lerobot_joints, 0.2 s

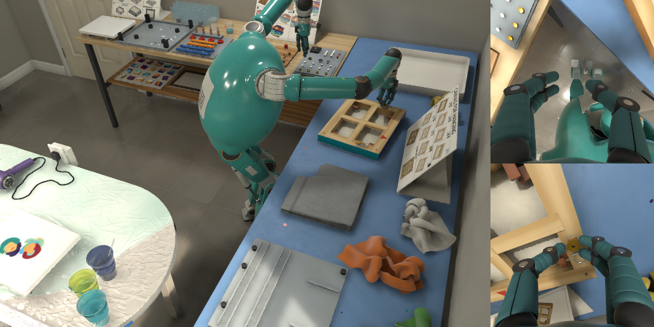R joints 102 40 -68 64 -95 91 -163, 620 -120 864, -1 -1 -100, 88 48 -1, 19, tips 0 -19 146, 12 18 147, -12 18 147. L joints 122 71 -57 136 -56 97 7, 293 138 1052, 0 1 -100, -1 -100 -1, 40, tips 0 29 146, 12 -28 147, -12 -28 147. Torso joints 414. Base. Camera -265 -1660 2027, 9 74 -67, 98 -19 -7
{"right_j1.pos": 102.3, "right_j2.pos": 40.2, "right_j3.pos": -68.3, "right_j4.pos": 64.0, "right_j5.pos": -94.8, "right_j6.pos": 91.4, "right_j7.pos": -163.2, "right_grip.pos": 15, "right_thumb_x.pos": 0.0, "right_thumb_y.pos": -18.8, "right_thumb_z.pos": 145.6, "right_index_x.pos": 11.5, "right_index_y.pos": 17.6, "right_index_z.pos": 146.8, "right_middle_x.pos": -11.5, "right_middle_y.pos": 17.8, "right_middle_z.pos": 146.7, "left_j1.pos": 122.2, "left_j2.pos": 70.8, "left_j3.pos": -57.0, "left_j4.pos": 136.1, "left_j5.pos": -56.1, "left_j6.pos": 96.9, "left_j7.pos": 7.3, "left_grip.pos": 32, "left_thumb_x.pos": 0.0, "left_thumb_y.pos": 29.1, "left_thumb_z.pos": 145.7, "left_index_x.pos": 11.5, "left_index_y.pos": -27.9, "left_index_z.pos": 146.6, "left_middle_x.pos": -11.5, "left_middle_y.pos": -27.9, "left_middle_z.pos": 146.6, "t1.pos": 413.7, "forward.pos": 0.0, "left.pos": 0.0, "turn_left.pos": 0.0}

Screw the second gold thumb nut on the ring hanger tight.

{"right_j1.pos": 102.3, "right_j2.pos": 40.2, "right_j3.pos": -68.3, "right_j4.pos": 64.0, "right_j5.pos": -94.8, "right_j6.pos": 91.3, "right_j7.pos": -163.4, "right_grip.pos": 15, "right_thumb_x.pos": 0.0, "right_thumb_y.pos": -19.3, "right_thumb_z.pos": 145.5, "right_index_x.pos": 11.5, "right_index_y.pos": 17.5, "right_index_z.pos": 146.8, "right_middle_x.pos": -11.5, "right_middle_y.pos": 17.5, "right_middle_z.pos": 146.6, "left_j1.pos": 122.2, "left_j2.pos": 70.9, "left_j3.pos": -57.0, "left_j4.pos": 136.1, "left_j5.pos": -56.1, "left_j6.pos": 96.9, "left_j7.pos": 7.2, "left_grip.pos": 32, "left_thumb_x.pos": 0.0, "left_thumb_y.pos": 29.0, "left_thumb_z.pos": 145.7, "left_index_x.pos": 11.5, "left_index_y.pos": -27.6, "left_index_z.pos": 147.0, "left_middle_x.pos": -11.5, "left_middle_y.pos": -27.6, "left_middle_z.pos": 147.0, "t1.pos": 413.7, "forward.pos": -0.1, "left.pos": -0.1, "turn_left.pos": 0.0}
